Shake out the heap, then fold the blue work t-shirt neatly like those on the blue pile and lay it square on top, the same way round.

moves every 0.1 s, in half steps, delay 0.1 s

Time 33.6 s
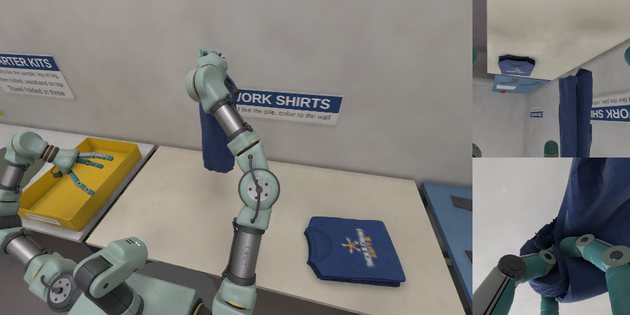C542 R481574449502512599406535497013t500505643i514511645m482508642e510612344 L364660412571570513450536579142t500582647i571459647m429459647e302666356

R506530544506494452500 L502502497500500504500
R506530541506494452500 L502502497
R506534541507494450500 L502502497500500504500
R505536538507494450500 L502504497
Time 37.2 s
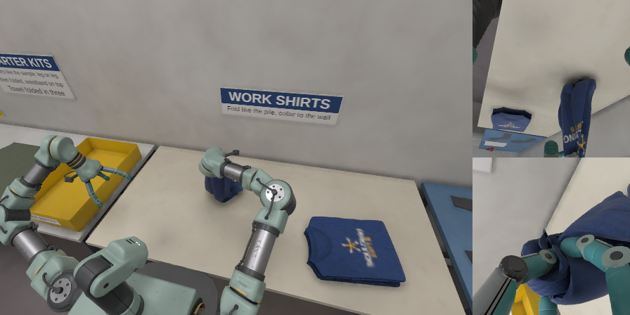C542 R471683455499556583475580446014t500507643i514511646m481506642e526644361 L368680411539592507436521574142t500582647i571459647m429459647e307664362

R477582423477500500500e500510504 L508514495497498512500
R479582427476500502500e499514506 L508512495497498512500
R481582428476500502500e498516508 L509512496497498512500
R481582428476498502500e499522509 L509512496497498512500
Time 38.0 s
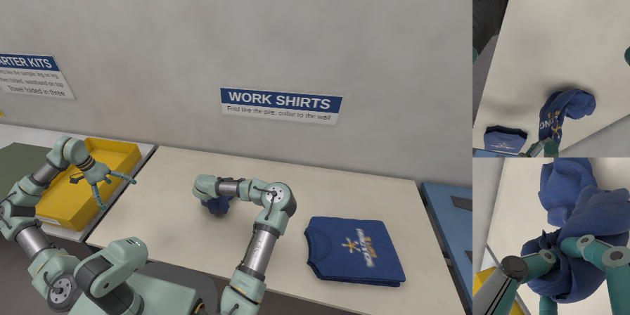C542 R464710433498575567475564427014t500507643i514511646m481506642e527648362 L370685411526596505432515572142t500582647i571459647m429459647e309662366

R484578422477500503500 L508512495497498512500
R484578422477500503500 L508512495497498512500
R484576422476498502500 L509510496497498512500
R483576420476498502500e494532513 L509512496497498512500
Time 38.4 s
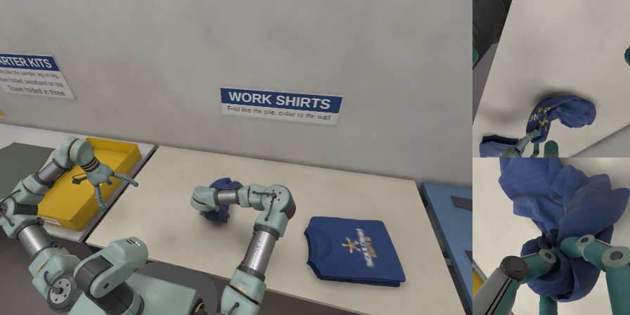C542 R462722421497582557474555420014t500508643i514511646m481506642e527653364 L370687411520598504430512571142t500582647i571459647m429459647e311662368

R483574420474498501500 L509512496497498512500
R481576419473500502500 L509514496497498512500
R480574420469500500500t500519484 L510514495499498513500
R480574420467500501500 L510514495498500515500
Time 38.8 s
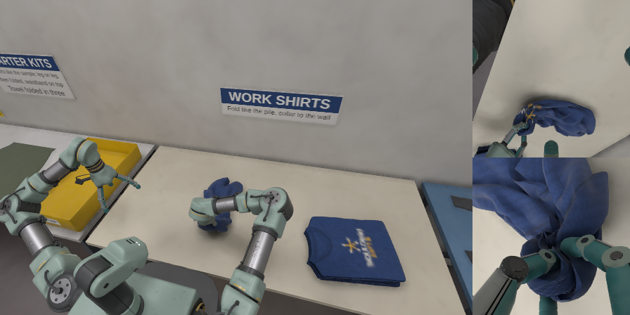C542 R459735409496589546474543414014t500508642i514511646m481506642e526658366 L371689410514599502429508570142t500582647i571459647m429459647e313661370

R480572420467498501500 L510514495498500515500
R481572419465498500500 L512514496498500515500
R481570416465498500500 L513516494498500515500
R482566421467500501500m521493488 L513516494496500514500
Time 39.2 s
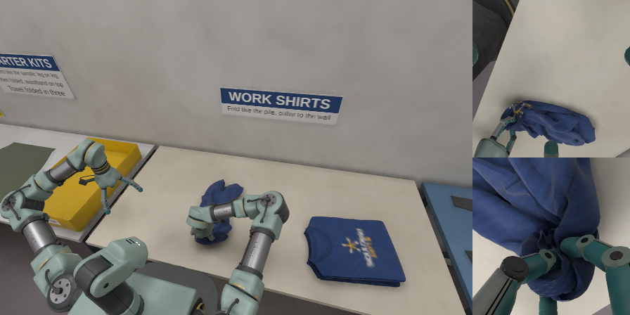C542 R456746396495595529475527407014t500508642i514511646m481506642e524665368 L373692410506600501428503570142t500582647i571459647m429459647e315659372

R487548441474500501500
R494528464486500501500 L507506497499500506500
L504500498
hold
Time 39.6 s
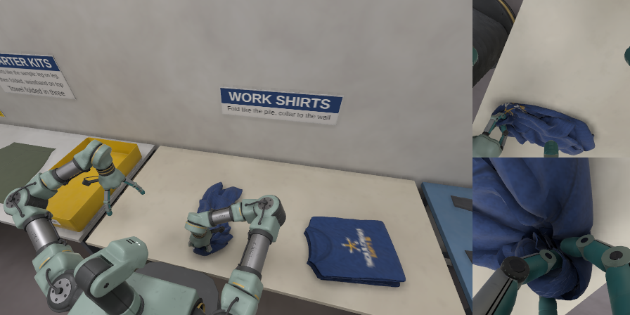C542 R453754388495598517475515404015t500509642i514511646m481505641e522672370 L374694410500600500428500570142t500582647i571459647m429459647e317659374

R500500496
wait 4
L504498498
hold
hold
hold
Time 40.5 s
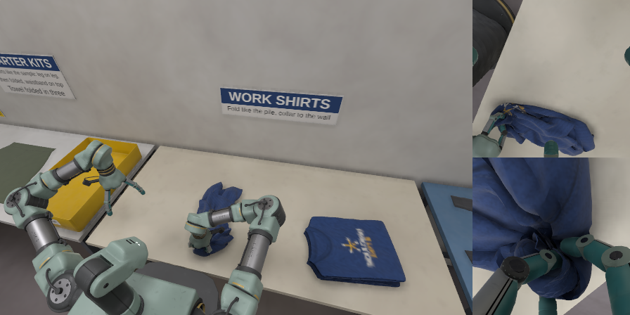C542 R453754387495598517475515404015t500509642i514511646m481505641e522672370 L374694410500600500428500570142t500582647i571459647m429459647e318658375

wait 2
Rt500512489i470479477m518495491
Rt500487501i489491492m504503499
Rt500458507i515506500m487513504
Rt500452505i524513501m481518505
Rt500452503i527518501m478518504
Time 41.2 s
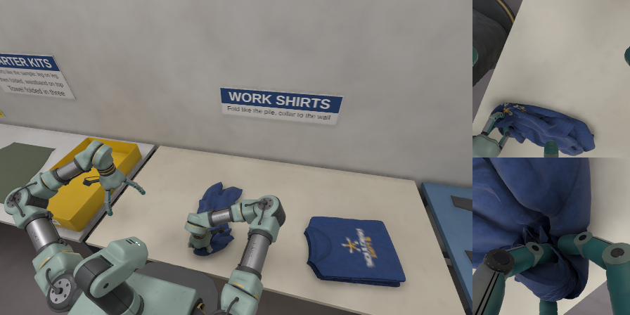C542 R453754387495599517475515404024t500487646i518510645m477511643e522672370 L374695410500600500428500570142t500582647i571459647m429459647e318658375

Rt500468496i518511501m483513502
Rt500473500i483490496m514492498
Rt500499502i462478487m534480489
Rt500520500i453473475m546472477
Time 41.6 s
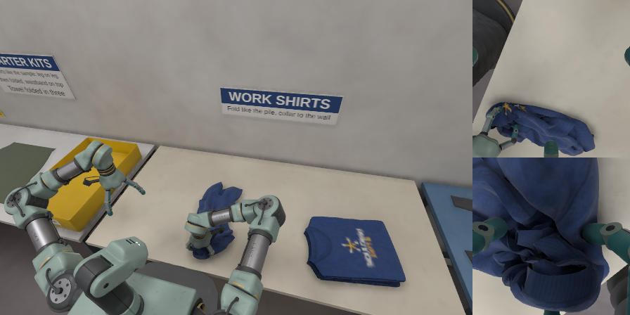C542 R453754387495599516475515404072t500442646i530518646m467520646e522673370 L374695410500600500428500570142t500582647i571459647m429459647e318658375

Rt500529496i465480479m536479479
Ri480490492m521489491
Rt500507498i483497500m518496498
Rt500498501i487500502m514500501
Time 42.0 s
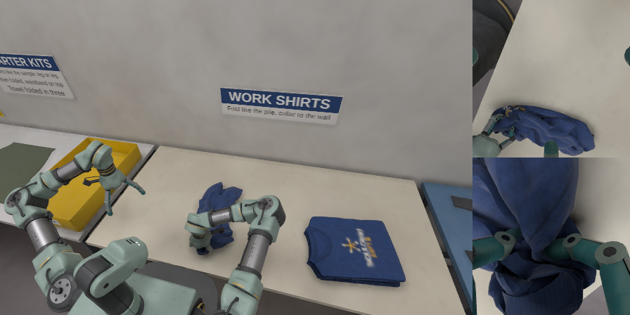C542 R453754387495599516475515404021t500466644i508497639m487500640e522673370 L374695410500600500428500570142t500582647i571459647m429459647e318658375

Rt500496501i488500500m514500499
Ri488500499m514500498
Rt500498500i489500498m513500497
Rt500498500i490501498m511500497
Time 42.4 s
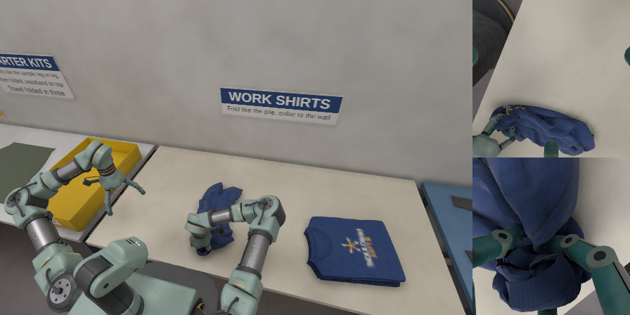C542 R453754387495599516475515404025t500462645i509499646m486502647e522672370 L374695410500600500428500570142t500582647i571459647m429459647e318658375

Rt500498501m511500497
Ri491501498
R502500501t500499501m510500497
Rt500499500
Ri491500497m510499497
hold
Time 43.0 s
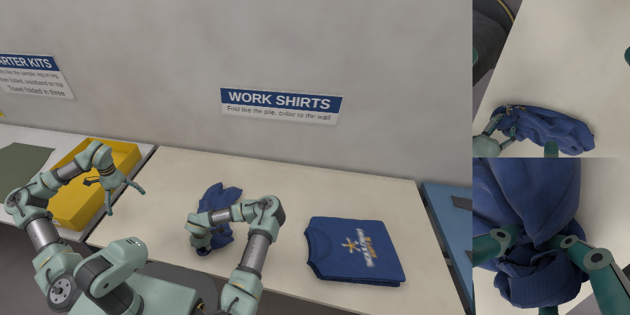C542 R453754387495599517475515404027t500459646i509500648m485503649e522673370 L374695410500600500428500570142t500582647i571459647m429459647e318658375

Rm510499497
Ri492500497
hold
R502492497
R503454495500508500500
R506412494497514501500e508442491
R507380492496522502500e512420484
R511372490493524503500e515414479
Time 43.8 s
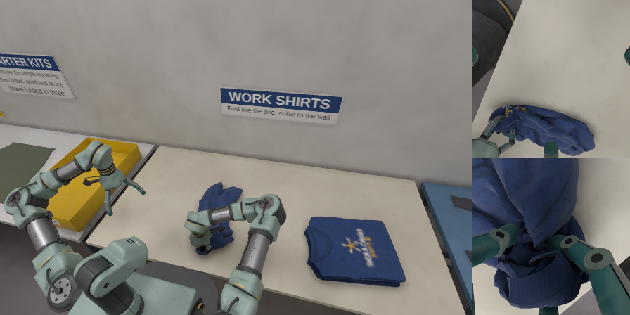C542 R454750387496599516472515405028t500459646i509500649m485504649e522669369 L374695410500600500428500570142t500582647i571459647m429459647e318658375

R513380487493528503500m509499497e516424477
R518392485493530503500
R525406482493534500500
R532414482493538500500
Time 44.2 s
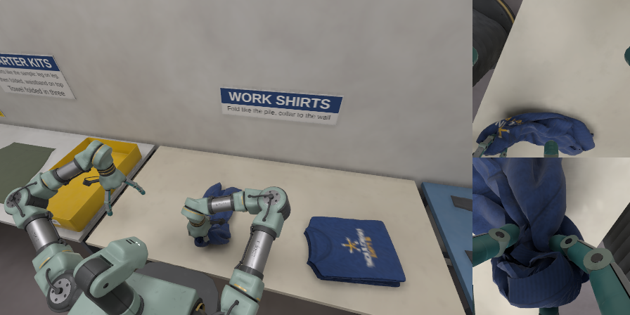C542 R455731386496599514459511409028t500459646i509500649m485504650e525657366 L374694410500600500428500570142t500582647i571459647m429459647e318658375

R543420479493542500500
R551422477492544502500
R564426475492544502500
R573428472492544502500
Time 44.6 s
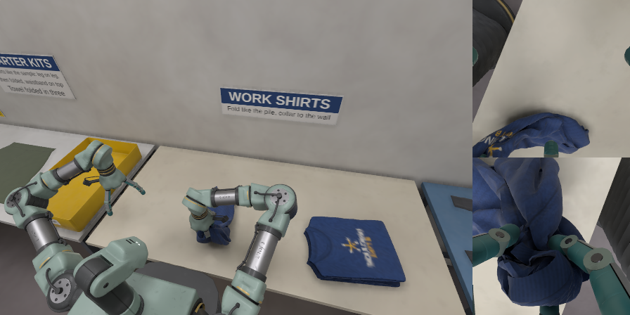C542 R461719383498599511441508420028t500459646i509500649m486505650e530649361 L374695410500600500428500570142t500582647i571459647m429459647e318658375

R583434471493542500500
R591438469493542500500
R602444466493544500500
R611448464493544500500
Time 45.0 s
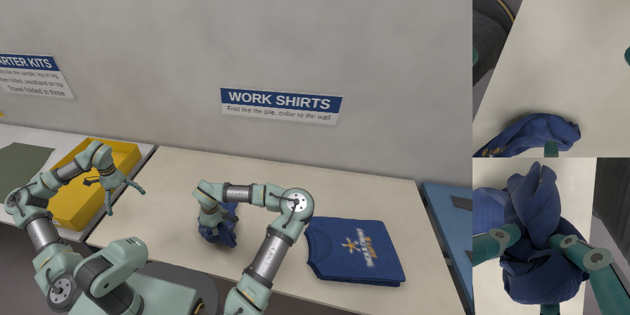C542 R473709379500600507424504435028t500459646i509500649m486506650e540645353 L374695410500600500428500570142t500582647i571459647m429459647e318658375

R619456462493544500500
R625464459493544500500
R632472458493544500500
R632480458493542500500
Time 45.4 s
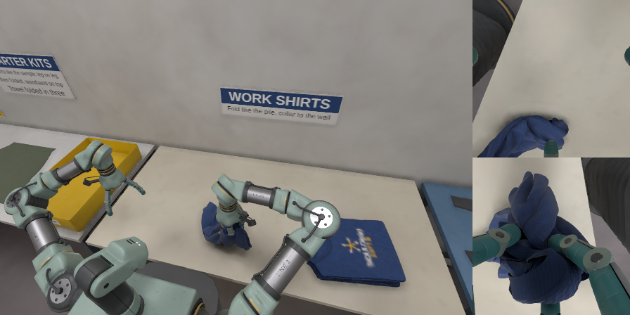C542 R490702374500600504411502455028t500459646i509499649m486507650e553643339 L374695410500600500428500570142t500582647i571459647m429459647e318659375

R600488467495530501500
R559494480
hold
L498498499
